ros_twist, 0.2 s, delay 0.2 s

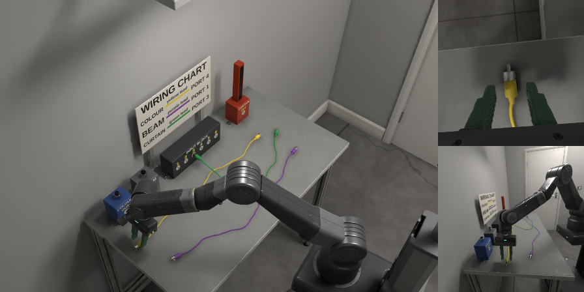R 690 318 35, 4 26 -97, 99 -14 0, 36. Camera -45 949 1571, 36 -56 -74, -84 -55 1

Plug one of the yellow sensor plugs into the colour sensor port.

twist: {linear: {x: 0.000, y: 0.001, z: -0.032}, angular: {x: -0.01, y: 0.01, z: 0.04}}
gripper: {position: 0.036}
